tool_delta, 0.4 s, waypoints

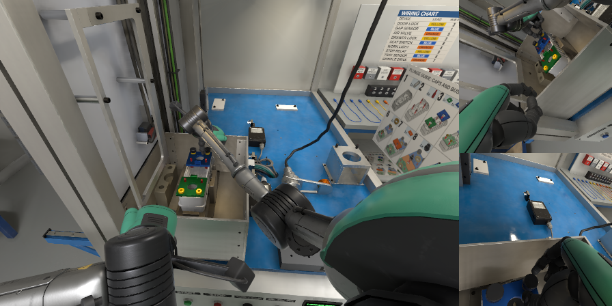R -72 455 635, -19 96 18, 66 -1 75, 15, tips 15 26 124, 15 68 126, 6 43 74, -10 40 65, -21 39 59. L -128 365 199, -35 93 7, 4 9 -100, 0, tips 33 -78 95, 29 -110 121, 5 -40 64, -10 -37 59, -22 -38 54. Base. Head -36 36. Camera 1438, 1 60 80, 100 -2 0

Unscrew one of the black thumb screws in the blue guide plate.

R500500502499499500495t500503500i500494500m500500500r500500501l500500501 L500500500500500500500t500500500i501501500m500500500r500500501l500500500 B500500500
